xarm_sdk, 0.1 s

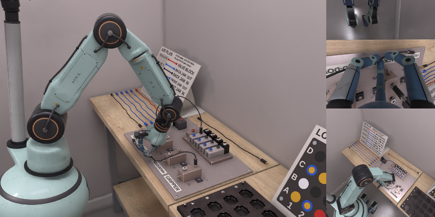R 306 -81 24, -19 43 -88, 62 75 23, 11, tips 0 -10 147, 17 10 146, -9 5 148. Camera -279 -1015 755, 53 73 -44, 81 -59 -2
arm.set_servo_cartesian([306.4, -81.3, 24.4, 165.1, -24.1, 146.6])
arm.set_gripper_position(67)
arm.move_thumb(0.0, -10.1, 146.6)
arm.move_index(17.3, 9.8, 146.4)
arm.move_middle(-9.5, 5.2, 147.5)

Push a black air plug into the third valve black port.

arm.set_servo_cartesian([306.4, -81.3, 24.5, 165.1, -24.1, 146.5])
arm.set_gripper_position(55)
arm.move_thumb(0.0, -9.7, 146.4)
arm.move_index(17.4, 9.8, 146.3)
arm.move_middle(-6.5, 4.2, 146.4)
